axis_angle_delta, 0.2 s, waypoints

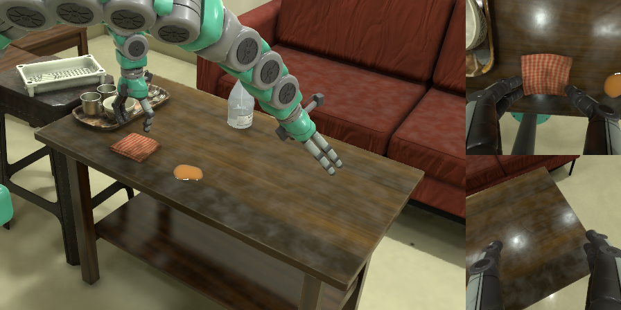R 672 -657 197, 53 -24 -81, -42 -91 -1, 126, tips 0 -75 146, 12 74 146, -12 74 147. L 679 -115 79, 0 0 -100, 0 -100 0, 66, tips 0 42 146, 12 -41 147, -12 -41 147. Camera -344 -1030 859, 73 42 -54, 53 -85 6

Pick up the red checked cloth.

right position: -0.4 -0.7 0.3; rotation: -0.24 0.65 -0.72 1.5; thumb: 0.0 -0.1 0.0; index: 0.0 0.0 0.0; middle: 0.0 -0.1 -0.1
left position: -0.1 -0.2 -0.6; rotation: -0.55 -0.69 0.47 0.2; gripper: 6.6; thumb: 0.0 0.0 0.0; index: 0.0 0.0 0.0; middle: 0.0 0.0 0.0
